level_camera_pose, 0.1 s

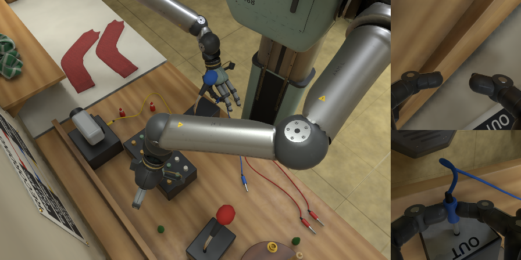R 91 961 745, 20 89 -41, 63 -44 -64, 6, tips 0 -17 129, 23 77 145, 0 6 132, -23 77 145. L -163 843 306, -32 90 -29, -20 -36 -91, 25, tips 0 23 129, 23 -102 130, 0 -20 130, -23 -101 131. Base. Camera 1004, -1 85 53, 100 1 0
R523740436520589459563456436006t500500500i500500500m500500500r500500500 L459711326468590471480464409025t500500500i500500500m500500500r500500500 B500500500

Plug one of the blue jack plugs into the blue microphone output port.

R522740435521589459563456436000t500509495m500484489 Li500499499r500497497
